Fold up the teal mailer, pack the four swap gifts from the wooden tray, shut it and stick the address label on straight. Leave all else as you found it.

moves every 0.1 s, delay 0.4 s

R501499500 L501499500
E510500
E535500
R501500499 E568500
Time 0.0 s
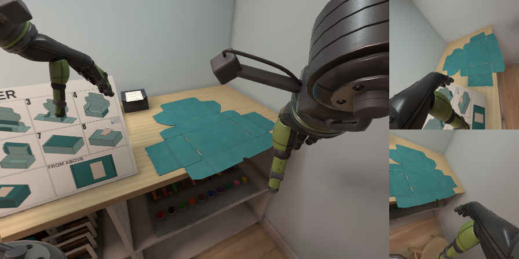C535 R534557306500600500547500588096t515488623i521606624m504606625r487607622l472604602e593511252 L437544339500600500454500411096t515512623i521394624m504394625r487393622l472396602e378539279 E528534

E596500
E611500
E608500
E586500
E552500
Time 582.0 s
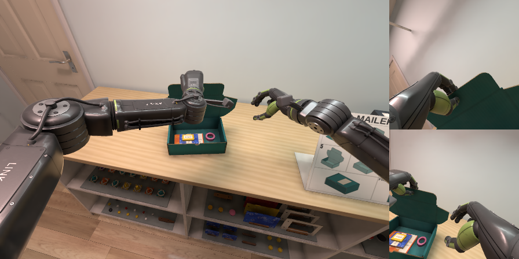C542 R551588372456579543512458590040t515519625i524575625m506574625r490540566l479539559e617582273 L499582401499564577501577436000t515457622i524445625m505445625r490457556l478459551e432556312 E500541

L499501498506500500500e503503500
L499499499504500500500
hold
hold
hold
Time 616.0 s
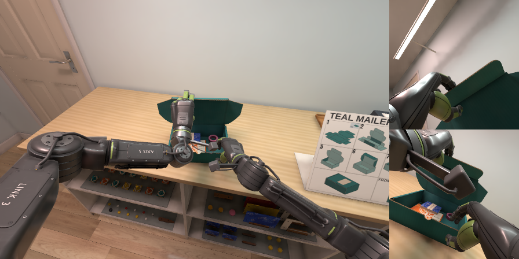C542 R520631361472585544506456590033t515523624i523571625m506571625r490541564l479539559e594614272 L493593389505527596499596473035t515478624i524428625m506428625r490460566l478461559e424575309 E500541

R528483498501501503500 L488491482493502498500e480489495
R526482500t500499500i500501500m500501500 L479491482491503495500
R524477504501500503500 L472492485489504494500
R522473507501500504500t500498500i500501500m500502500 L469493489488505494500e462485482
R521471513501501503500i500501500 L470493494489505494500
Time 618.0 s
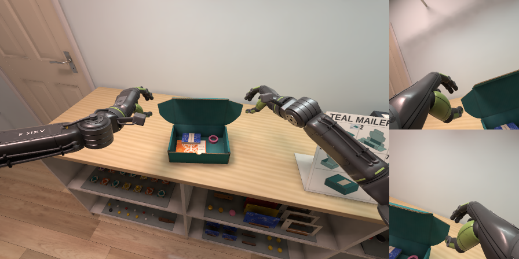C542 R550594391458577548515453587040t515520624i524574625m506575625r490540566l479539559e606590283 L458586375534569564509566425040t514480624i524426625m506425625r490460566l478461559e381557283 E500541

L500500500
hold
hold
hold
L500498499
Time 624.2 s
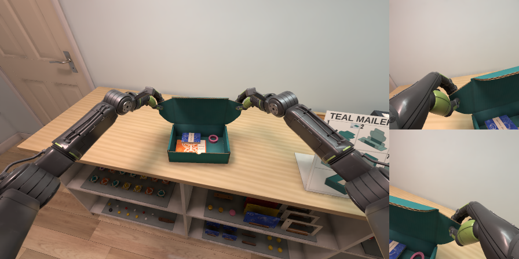C542 R543606403456583534512468594000t516543621i523556624m505556623r490541563l479540556e594587294 L462606404545583532507533406000t516458622i523443624m506445623r490460565l479461558e408588298 E500541

Lr500500497l500500498
hold
R499499498t502522489r499501498l500501499 L500499499500499500500r500499498l500499498
R499499498502505500500 L500499498501495500500
R498499497503510501500 L501500497503491499500
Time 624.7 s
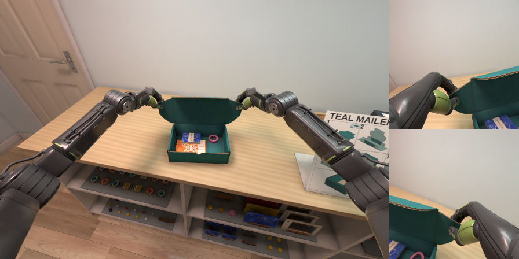C542 R543606403456583534512467594000t516543621i524555624m507555623r490541559l479540553e594587294 L462606404545583533507533406000t516457622i522444624m507445624r490460560l479460554e407588298 E500541

R498499496504512501500 L501500496504489499500t502477488r499499499l500499499
R498499496504512501500 L501500496504488499500
R498499496504512501500 L501500496504488499500
R498499497504511501500 L501500496503488498500m498513493r500499499
R498499497502511502500t503522489m499487492r500501499l500501499e491508501 L501499497502488498500
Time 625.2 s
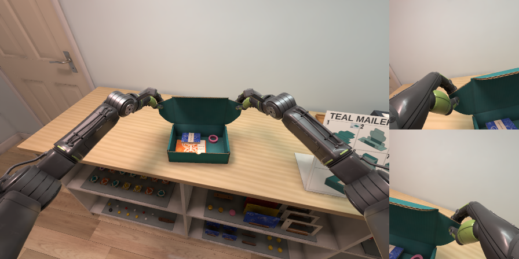C542 R543606402458582538517466592000t516543622i524555625m506555624r490542556l478541552e594589293 L462606404544583536512534407000t516457622i522444624m507445624r491459557l479459552e408590297 E500541

R498498496501510502500 L501499497501489499500
R497498495501510501500 L501499496500490499500
R497499495500510501500 L501499495500490499500
R497499495500510501500 L502500494500490499500
R497499494500510501500m496485491 L503500494500490498500t504478489m500516491
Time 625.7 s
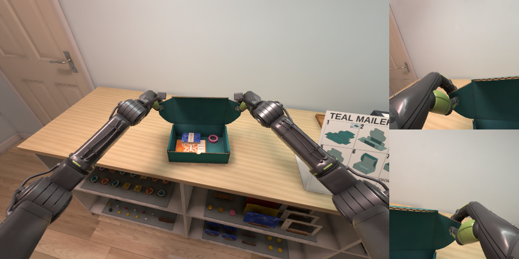C542 R543606402467578552539461583000t516543622i524555624m507556625r490542556l478541551e590596292 L462606404536578551535539415000t515456622i522444624m505444624r490458556l478458551e412598295 E500541

R497500494499510502500 L503500493499490497500
R497500493498511504500 L503500493498489497500
R496500493498511504500t506521489i497488495m501483490 L502501493498489497500
R496500493498511504500 L503501493497489496500e513499504
R496500493497510504500 L502501493496490495500
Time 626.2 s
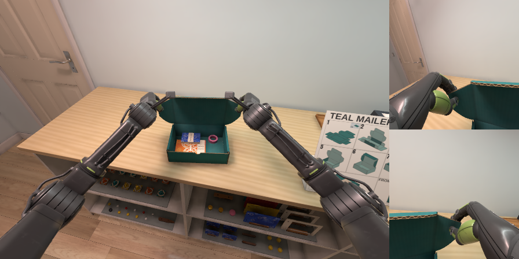C542 R542605400476578558555462574000t515544622i524554624m508557625r490543555l478542551e584600293 L463606402527577557552538423000t514456622i522445624m504443625r490458556l478458551e419602295 E500541

R496500494495509505500t509523489i498490495m504484491 L502500494495491495500
R497499495495508506500 L502500495495492495500
R497499496496507505500 L502500496496493495500
R498499498497505503500 L501500497497495497500
R499499499499502501500
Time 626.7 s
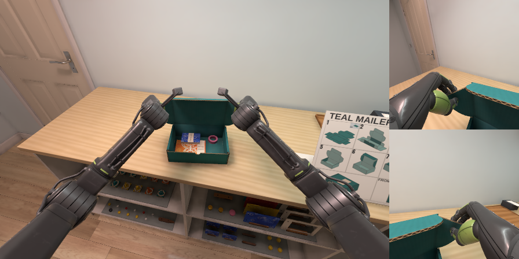C542 R541606396481578559571469563000t512543622i523553624m501557624r490543555l478542551e577602295 L464607398522578558568531434000t513457622i522446624m501444624r490458556l478458551e425603297 E500541

hold
hold
R498500497498502504500t509524488m504484490 L501500496498498496500t506477489m504516491
R496500495495505509500 L502501494495496491500
R495500494494506511500 L503501494494495490500
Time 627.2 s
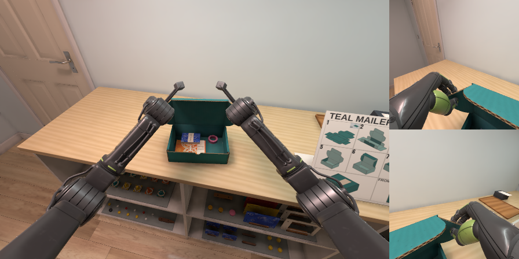C542 R540606395482580556579478557000t512542622i522553624m501556624r490543555l478542551e573602297 L465607397521581556576522439000t513457622i522446624m501444624r490458556l478458551e430602298 E500541

R494499495495505511500t506523489i498489495m496486493 L504501494494495490500
R493500495496505511500e493498504 L505501494495495489500
R493500494496506511500 L505501495496494488500
R494500494496506512500t508524488m501485492 L505501495496494488500
R494501495497506512500 L505501495496494489500m500514492
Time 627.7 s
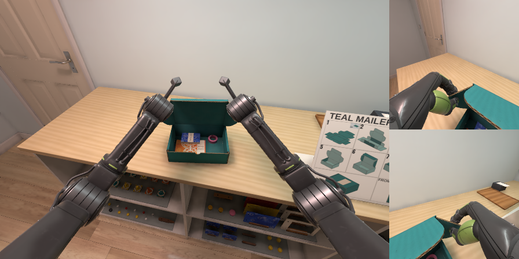C542 R539607393475581553585492552000t515543622i523553624m509556623r490543555l478542551e571602297 L466607395527581551582509443000t514457622i522446624m505444624r490458556l478458551e432603299 E500541

R494501496498506512500 L506501495497494489500e502497502
R493501496499506512500e497500501 L507501495498494488500e497496502
R492501496499506512500m498487493e501497501 L506501496499494488500t503475487i499510496m496513493
R492500497499506512500 L507501496499494488500e501499500
R492500497500505511500e498501500 L508501497499495490500
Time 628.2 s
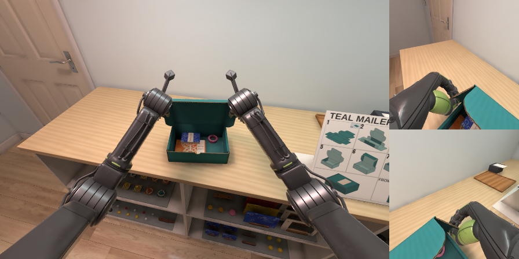C542 R536607391464578551590513542000t515541622i523553624m507555623r490543555l478542551e567602298 L469608392538578549587487453000t515459623i522446623m509445623r490458556l478458551e436603299 E500541

R492500497501504509500 L507500498500497491500e498500501
R492500497501503508500e501500500 L507500497501497491500
R492499498501502509500t506526486 L507500498501497492500t504473486i498509496e498500499
R492499498501502509500 L507500498501497492500
R492499498501502508500 L506500498501498492500e497501500
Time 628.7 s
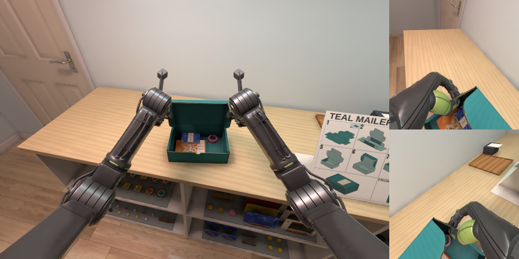C542 R533608390456571555590531531000t516541623i523554624m509556623r490543555l478542551e567603298 L471609391546571553588469465000t515460623i523447623m510444623r490458556l478458551e435603299 E500541

R493499499501501506500 L506500498501500494500
R494498499
Ri498489496
Lt505472487i498508497
hold
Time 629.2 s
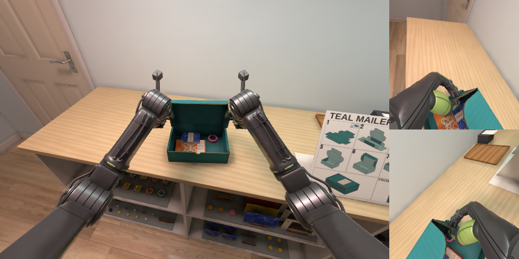C542 R532608389453565560588541524001t516540623i523554624m510557623r490543555l478542551e566604297 L473609390550565558587459472000t515460623i523447623m510443623r490458556l478458551e434603299 E500541

R493499499502498503500 L506499499501502498500
R492499498503498502500e502501498 L508500498502502498500
R491500497503497502500 L508501497503503498500
R491501496503497502500 L508501497504503498500
R492503494506497502500 L507504494506503498500t505472486e494508493
R492505492508497502500 L507506492508503497500
R493506491509497502500t506527486m495483492 L506507491509503497500m495517493e489514487
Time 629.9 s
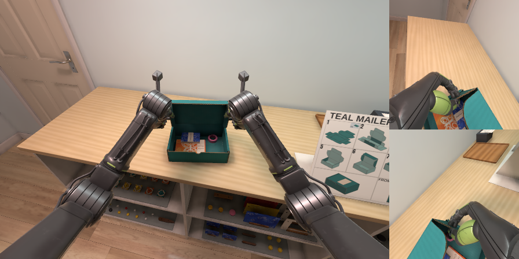C542 R531608389453564561588542524001t517540623i524554625m510558623r490543555l478542551e566605296 L473609390550564559587459472001t515460623i523446624m510443623r490458556l478458551e434604298 E500541

R493507491510497502500 L506507491509504498500
R493507491509496502500 L506507492508504498500
R493507492507496502500 L507506492507503498500
R494506493506497502500 L507505493507503498500t506471485
R494506494506497502500 L507505494507504498500
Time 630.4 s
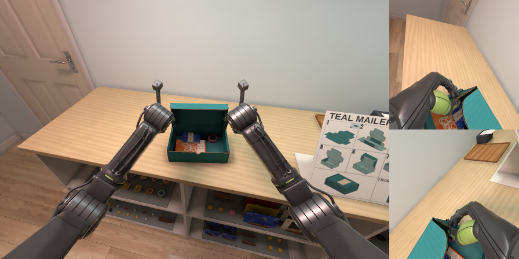C542 R531611387454557568588538528001t517540623i524555625m509558623r490543555l478542551e569610291 L474611388549556566587462468002t516460623i523445624m509443623r490458556l478458551e430609294 E500541

R494506495506497502500 L506505495506504498500
R494505495505497502500 L506504495506504498500m497516493
R494503497503496502500
L507501498
hold
